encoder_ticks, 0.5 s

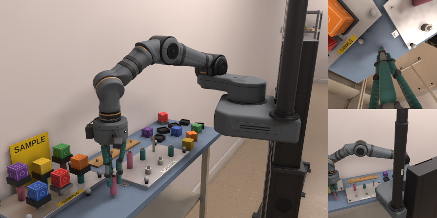R joints 23 -86 66 55 -19 70 53, 433 379 59, 0 0 -100, -17 -99 0, 19. Torso joints 797. Base. Camera 46 1133 543, 27 -92 -29, -96 -28 0
2313,1070,2794,2669,1828,2845,2652,19,797,0,0,2048

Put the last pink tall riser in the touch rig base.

2447,972,2633,2805,1817,2877,2587,0,797,0,0,2048
